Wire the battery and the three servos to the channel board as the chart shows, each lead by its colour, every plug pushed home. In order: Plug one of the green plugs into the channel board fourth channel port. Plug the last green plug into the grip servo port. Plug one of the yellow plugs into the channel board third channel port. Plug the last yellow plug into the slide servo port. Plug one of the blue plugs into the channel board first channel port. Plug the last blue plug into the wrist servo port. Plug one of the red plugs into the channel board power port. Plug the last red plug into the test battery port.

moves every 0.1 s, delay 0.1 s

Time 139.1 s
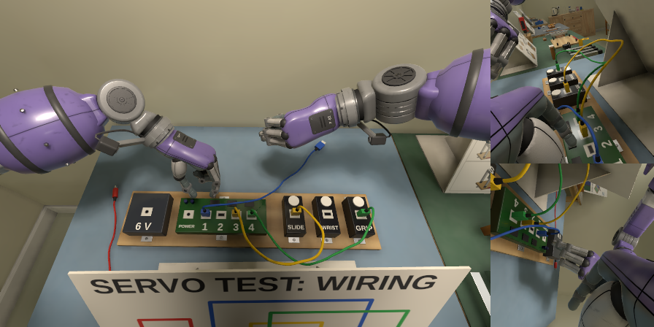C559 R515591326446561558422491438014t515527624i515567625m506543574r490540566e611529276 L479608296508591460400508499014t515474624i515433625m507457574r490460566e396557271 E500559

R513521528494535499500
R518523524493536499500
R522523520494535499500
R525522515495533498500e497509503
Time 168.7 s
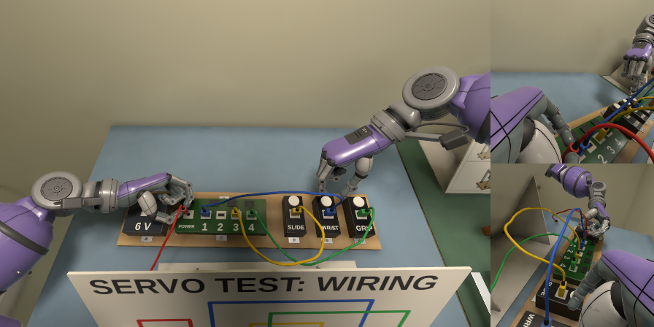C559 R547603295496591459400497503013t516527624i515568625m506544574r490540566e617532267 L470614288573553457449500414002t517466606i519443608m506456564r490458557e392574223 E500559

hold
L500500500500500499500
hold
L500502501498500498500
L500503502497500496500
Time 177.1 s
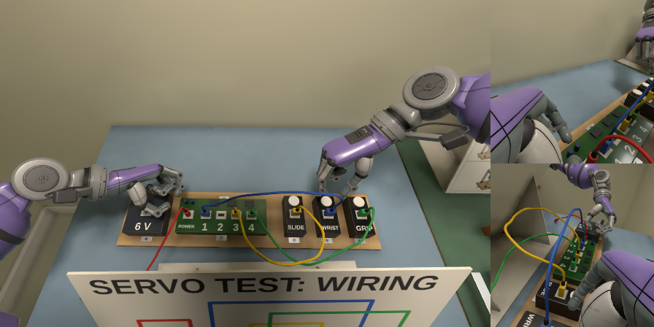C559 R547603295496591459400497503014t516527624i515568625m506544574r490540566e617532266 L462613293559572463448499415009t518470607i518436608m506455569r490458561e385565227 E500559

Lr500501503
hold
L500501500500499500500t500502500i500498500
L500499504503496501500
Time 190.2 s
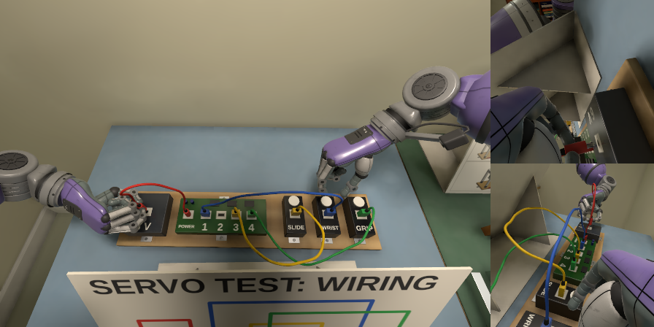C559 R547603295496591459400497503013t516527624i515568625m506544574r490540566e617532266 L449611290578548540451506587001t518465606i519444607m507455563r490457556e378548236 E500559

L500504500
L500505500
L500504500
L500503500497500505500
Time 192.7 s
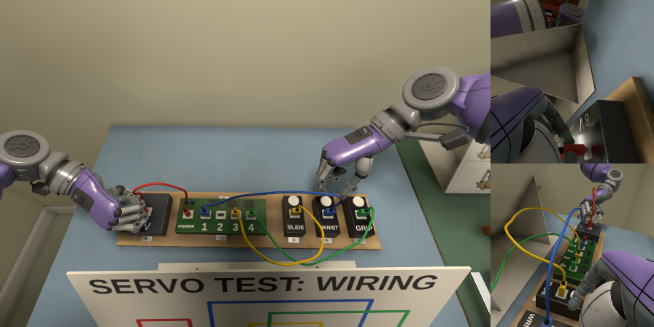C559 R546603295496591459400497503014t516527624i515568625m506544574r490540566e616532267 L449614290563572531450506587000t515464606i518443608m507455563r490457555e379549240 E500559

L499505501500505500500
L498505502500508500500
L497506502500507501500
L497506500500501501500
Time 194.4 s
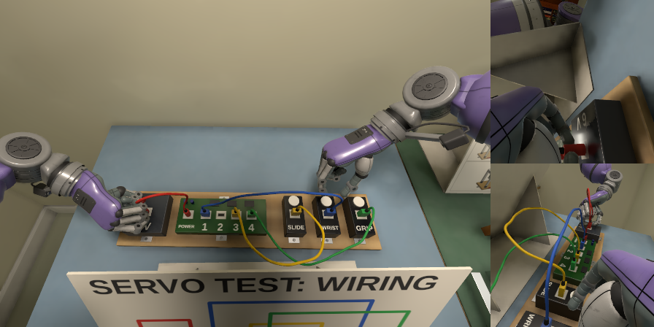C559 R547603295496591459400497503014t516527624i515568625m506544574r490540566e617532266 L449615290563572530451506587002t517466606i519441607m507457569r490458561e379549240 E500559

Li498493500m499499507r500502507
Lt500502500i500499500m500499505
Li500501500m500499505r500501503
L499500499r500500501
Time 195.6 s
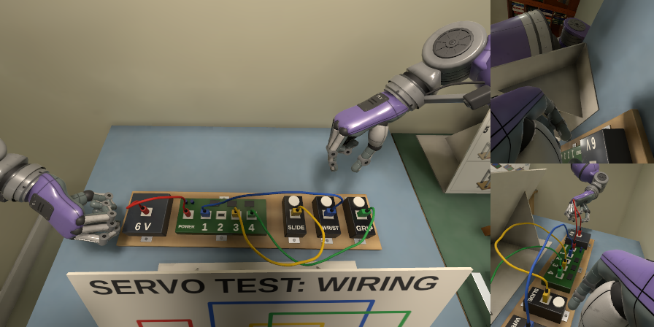C559 R549592303496591459400497503013t516527624i515568625m506544574r490540566e616528268 L438608284563572530451506587013t518473607i517433607m506456575r490460567e376536235 E500559

R525461507e506485489 L471471496
R525464504e505489490 L472471499
R523470503e504493492 L476474500
R520474503e503494494 L479478501
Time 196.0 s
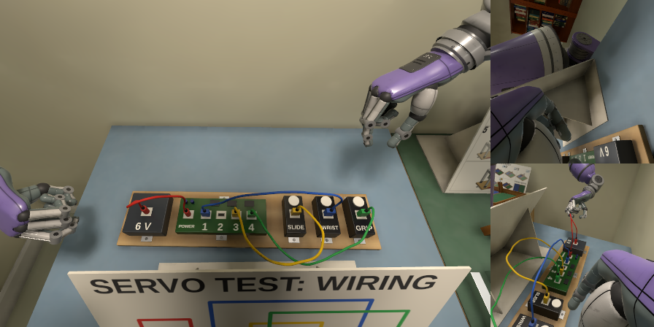C559 R561574306496591460400497503013t516527624i515568625m506544574r490540566e618523264 L425595283563572530451506587013t518473607i517433607m506456574r490460566e375522232 E500559

R516478502e502493495 L483481501
R511484501e501495497 L488486501
R505493500 L494494500
hold
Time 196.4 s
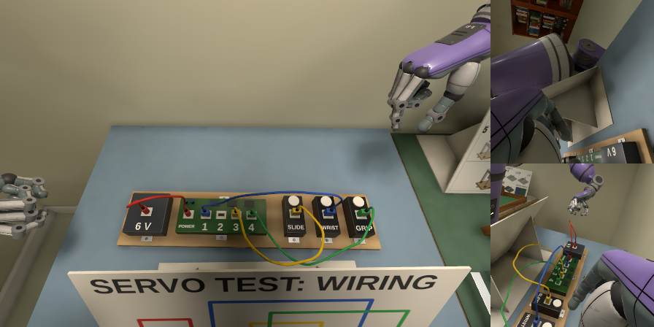C559 R567566307496591460400497503013t516527624i515568625m506544574r490540566e619521262 L419588283563572530451506587013t518473607i517433607m506456574r490460566e375516230 E500559

hold
hold
hold
hold
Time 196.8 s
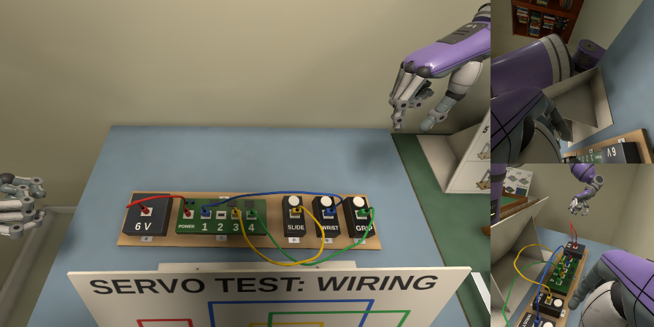C559 R567566307496591459400497503013t516527624i515568625m506544574r490540566e619521261 L419588283563572530451506587013t518473607i517433607m506456574r490460566e375515230 E500559

hold
hold
hold
hold
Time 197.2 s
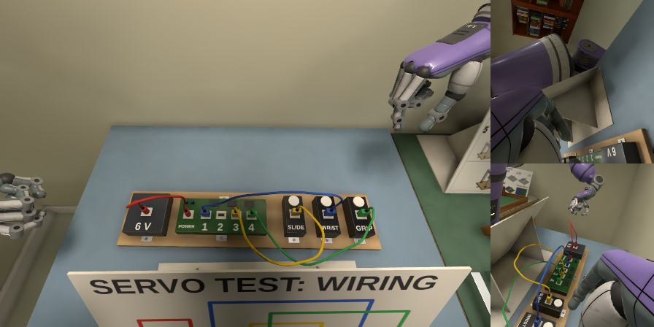C559 R567566307496591459400497503013t516527624i515568625m506544574r490540566e619521261 L419588283563572530451506587013t518473607i517433607m506456574r490460566e375516230 E500559

done
